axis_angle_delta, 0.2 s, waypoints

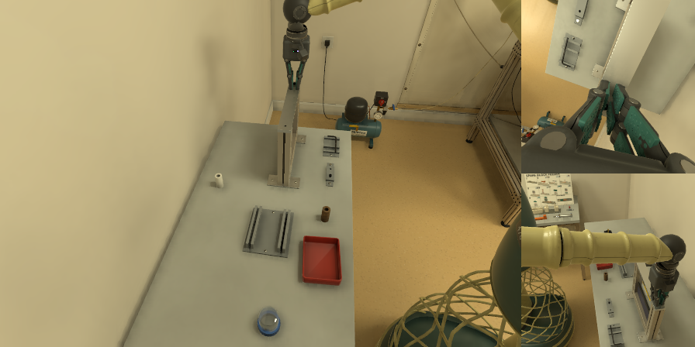R 795 -434 259, 0 0 -100, 96 27 0, 9. Base. Camera 530 510 799, 28 -65 -71, -93 -36 -3

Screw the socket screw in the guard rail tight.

position: -0.1 -0.1 0.0; rotation: -0.38 0.00 0.92 0.6; gripper: 2.4
base: 0.0 0.0 0.0
